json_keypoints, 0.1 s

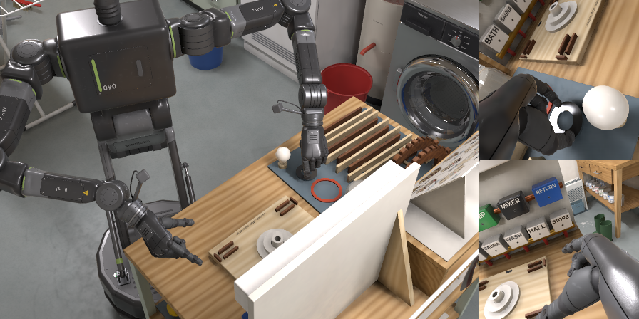R 553 82 1014, 4 82 -58, 100 -5 0, 72, tips 15 -12 123, 15 105 124, 6 44 74, -10 40 66, -22 39 60. L 303 470 887, 1 0 -100, -96 26 -1, 27, tips 16 -18 125, 16 -76 125, 6 -45 63, -10 -43 56, -22 -42 51. Base. Camera 1331 5 2107, -67 17 -72, 27 96 -2
{"right": {"points": [548.0, -15.8, 1082.9, 507.1, 84.5, 1013.8, 598.9, 79.7, 1013.7], "thumb": [15.1, -12.3, 123.0], "index": [15.0, 105.4, 123.6], "middle": [6.3, 43.9, 74.1], "ring": [-10.2, 40.2, 65.9], "little": [-21.6, 39.2, 59.8]}, "left": {"points": [302.0, 470.6, 1007.1, 279.9, 476.7, 887.0, 325.4, 464.2, 887.2], "thumb": [15.6, -18.1, 124.6], "index": [15.7, -75.9, 125.5], "middle": [6.2, -44.7, 63.0], "ring": [-10.3, -42.7, 55.9], "little": [-21.9, -42.0, 51.1]}, "base": [0.0, 0.0, 0.000]}

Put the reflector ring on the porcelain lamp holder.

{"right": {"points": [548.0, -16.0, 1082.9, 507.1, 84.5, 1013.9, 598.7, 79.6, 1013.7], "thumb": [14.9, -11.9, 123.1], "index": [15.4, 105.7, 124.2], "middle": [6.3, 43.8, 74.9], "ring": [-9.5, 40.4, 66.1], "little": [-21.3, 39.3, 59.8]}, "left": {"points": [304.6, 468.7, 1011.9, 289.4, 472.8, 891.9, 319.9, 464.4, 892.0], "thumb": [17.8, -46.5, 116.7], "index": [18.7, -48.0, 117.4], "middle": [6.2, -44.7, 62.9], "ring": [-10.6, -43.1, 55.7], "little": [-21.3, -41.2, 51.0]}}
